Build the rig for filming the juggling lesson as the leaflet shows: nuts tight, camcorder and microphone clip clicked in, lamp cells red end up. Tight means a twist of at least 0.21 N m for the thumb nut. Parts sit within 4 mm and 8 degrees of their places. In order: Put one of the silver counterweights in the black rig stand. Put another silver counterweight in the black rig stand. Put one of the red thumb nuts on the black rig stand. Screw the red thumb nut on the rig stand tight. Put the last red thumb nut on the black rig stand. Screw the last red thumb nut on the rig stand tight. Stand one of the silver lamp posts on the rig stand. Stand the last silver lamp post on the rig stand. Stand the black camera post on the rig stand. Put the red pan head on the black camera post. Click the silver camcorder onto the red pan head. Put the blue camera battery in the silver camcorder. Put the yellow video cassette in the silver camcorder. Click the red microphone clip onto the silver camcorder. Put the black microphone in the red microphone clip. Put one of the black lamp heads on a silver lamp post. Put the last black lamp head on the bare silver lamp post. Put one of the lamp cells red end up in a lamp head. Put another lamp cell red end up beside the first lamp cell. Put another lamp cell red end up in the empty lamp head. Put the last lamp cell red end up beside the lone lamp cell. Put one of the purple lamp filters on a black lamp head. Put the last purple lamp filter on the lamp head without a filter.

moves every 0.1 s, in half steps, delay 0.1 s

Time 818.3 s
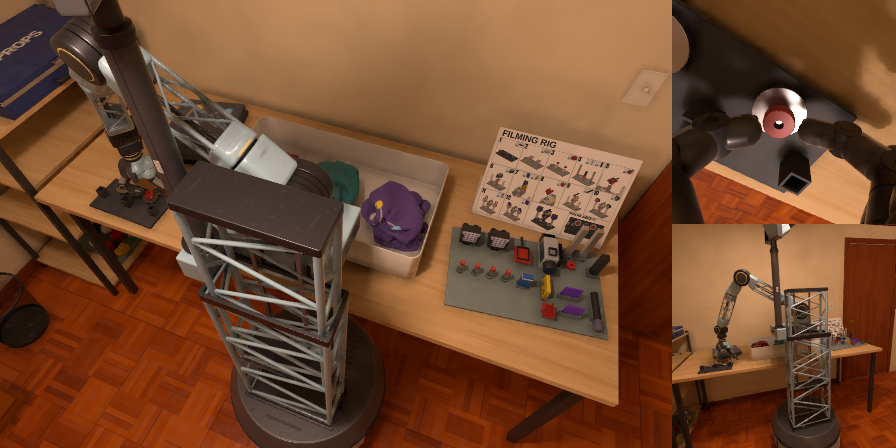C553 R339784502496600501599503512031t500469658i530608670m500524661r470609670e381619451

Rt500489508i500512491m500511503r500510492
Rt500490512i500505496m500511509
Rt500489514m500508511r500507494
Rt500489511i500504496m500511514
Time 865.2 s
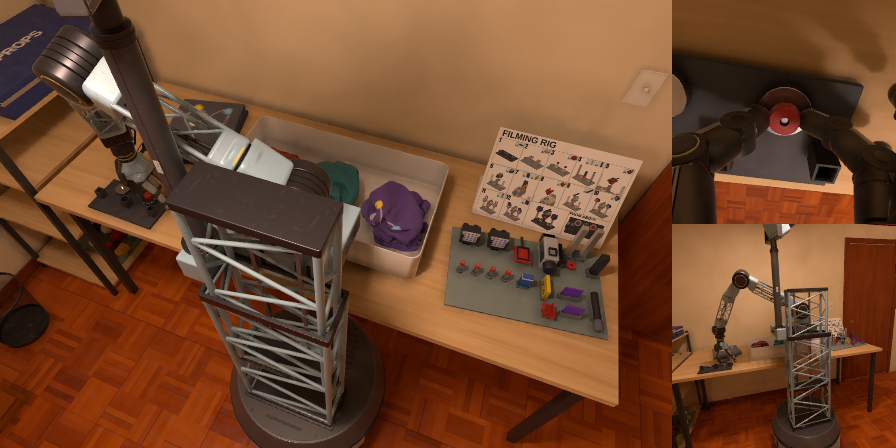C553 R337784501501600501596500471023t500476676i530595676m500523677r470595676e374623440

hold
hold
Rt500503499m500496499
Rt500501500m500499500
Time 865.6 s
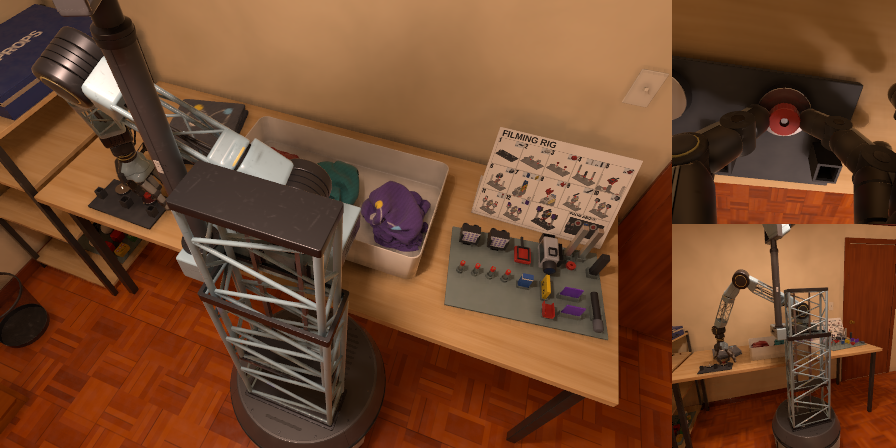C553 R337784501501600501596500470024t500476676i530595676m500523677r470595676e374623440

Rt500499500m500501500
hold
Rt500499500m500501500
Rt500499500m500501500
Rt500496500m500504500
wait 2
Ri500511494m500501500r500511494
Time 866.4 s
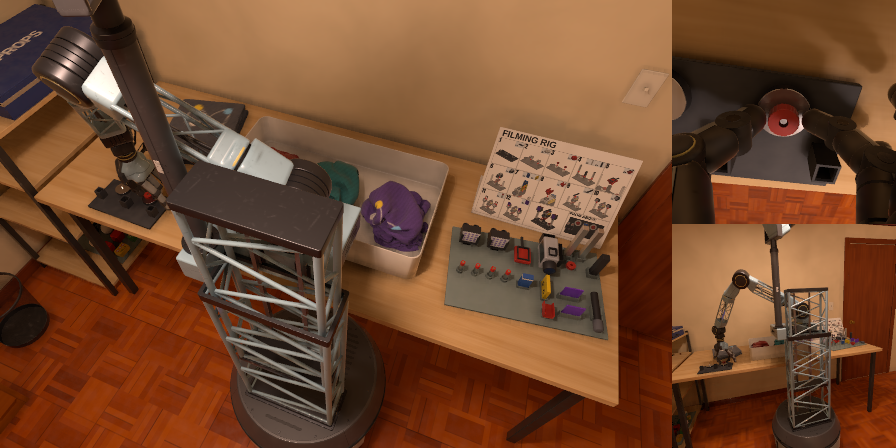C553 R337784501501600501596500471032t500471676i530595676m500527678r470595676e374623440

R500498500500490500500i500517491r500517491
R500498500500474500500i500517490r500517490
R500500500500450500500i500515490r500515490
R501500498500424500500i500513490r500513491
